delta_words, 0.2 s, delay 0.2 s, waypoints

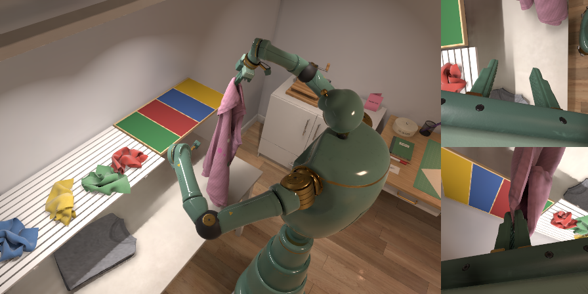R 129 771 1192, -37 90 21, 2 24 -97, 3. L -83 1010 890, 1 87 50, 56 41 -72, 50. Base. Camera 2302, 5 70 71, 100 -8 0

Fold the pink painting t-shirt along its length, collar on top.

R left 1 near 2 tipaway 0 open 2 L left 1 down 1 near 2 tipaway 0 B500500500
